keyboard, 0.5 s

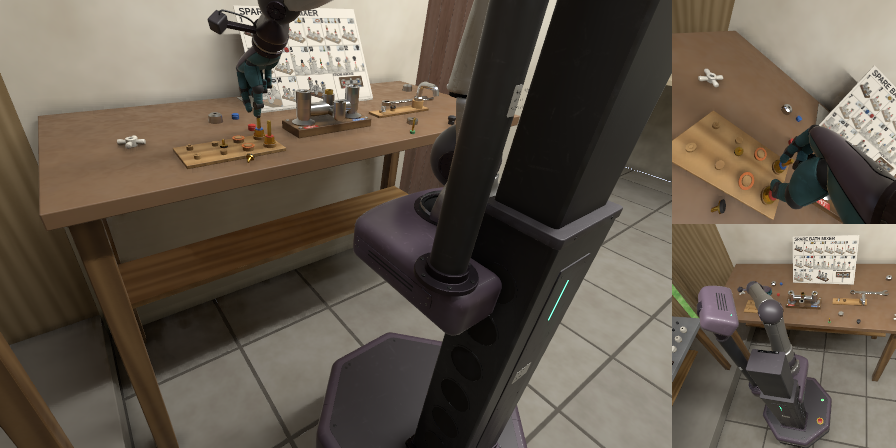R -168 220 801, 0 100 0, -56 0 83, 14, tips 15 26 124, 16 68 125, 6 44 74, -10 40 66, -21 39 60. Base. Camera 1151, 3 53 85, 100 -5 0

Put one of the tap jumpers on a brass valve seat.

> x5 thumb 0 3 0 index 0 -4 -1 middle -1 0 0 ring 0 0 -1 little 0 0 -1
